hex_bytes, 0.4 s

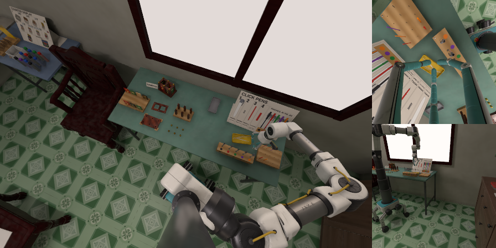R 473 1091 276, 0 100 0, -100 0 0, 20, tips 0 -16 199, 14 8 200, -14 8 200. Base. Head 39 69. Camera 2034, 0 93 36, 100 0 0

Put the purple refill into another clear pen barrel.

81238680F7ED80DA58E34800800800800800800800800800800800800800800
